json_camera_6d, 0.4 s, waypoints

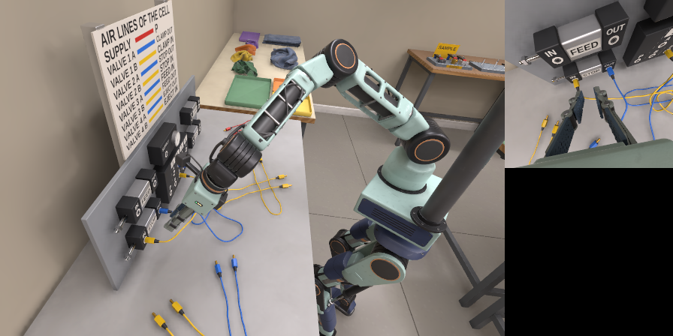R -197 130 693, -61 55 57, 17 -61 78, 25. Base. Camera 692, 8 -78 -62
{"arm": {"position": [-0.197, 0.130, 0.693], "rotation": [-0.771, -0.574, -0.276, 0.173, -0.605, 0.777], "gripper": 0.025}, "base": [0.000, 0.000, 0.000]}

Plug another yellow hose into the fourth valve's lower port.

{"arm": {"position": [-0.132, 0.056, 0.810], "rotation": [-0.671, -0.740, -0.041, 0.512, -0.502, 0.697], "gripper": 0.025}, "base": [0.000, 0.000, 0.000]}
